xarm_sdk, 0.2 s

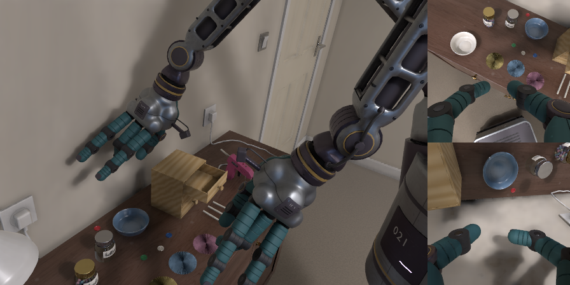R 842 -385 221, 42 -4 -91, 62 74 25, 49, tips 0 -49 228, 37 164 207, 0 28 211, -37 164 206. L 629 -47 247, 51 -21 -83, -32 -95 4, 32, tips 0 31 232, 37 -162 209, 0 -29 235, -37 -162 209. Camera 822 487 799, -22 -83 -51, -98 19 10
right.set_servo_cartesian([841.8, -384.8, 221.3, 164.4, 19.4, 135.0])
right.set_gripper_position(208)
right.move_thumb(0.0, -49.3, 227.5)
right.move_index(36.8, 164.1, 206.8)
right.move_middle(0.0, 28.4, 211.0)
right.move_ring(-36.8, 164.2, 206.3)
left.set_servo_cartesian([629.0, -46.6, 246.8, 177.1, -33.6, -17.1])
left.set_gripper_position(134)
left.move_thumb(0.0, 31.2, 232.1)
left.move_index(36.8, -161.5, 209.1)
left.move_middle(0.0, -28.8, 234.6)
left.move_ring(-36.8, -161.5, 209.1)

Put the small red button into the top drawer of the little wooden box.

right.set_servo_cartesian([856.4, -373.6, 201.9, 166.1, 18.2, 136.8])
right.set_gripper_position(156)
right.move_thumb(0.0, -38.3, 209.2)
right.move_index(36.9, 164.1, 206.9)
right.move_middle(0.0, 26.6, 210.7)
right.move_ring(-36.9, 164.1, 206.0)
left.set_servo_cartesian([629.0, -46.9, 246.7, 177.1, -33.6, -17.1])
left.set_gripper_position(133)
left.move_thumb(0.0, 31.3, 232.1)
left.move_index(36.9, -165.2, 205.6)
left.move_middle(0.0, -28.4, 235.0)
left.move_ring(-36.9, -165.2, 205.6)
